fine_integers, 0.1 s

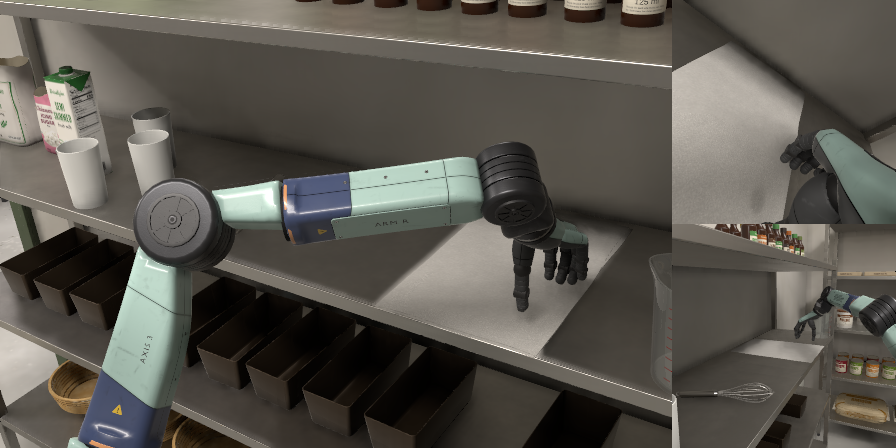R 631 192 49, 1 2 -100, 78 62 2, 70, tips 15 4 125, 21 89 125, 4 89 125, -12 90 121, -27 89 109. Camera 245 -662 640, 12 88 -46, 98 -17 -8
63117,19215,4872,-13635,-28298,-266,6951,1512,443,12465,2127,8902,12527,415,8885,12520,-1248,9033,12149,-2683,8904,10917

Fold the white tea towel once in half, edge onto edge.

61930,15845,4988,-12029,-29012,-250,6937,1507,370,12445,2124,8885,12524,413,8963,12516,-1250,9014,12149,-2753,9163,10819
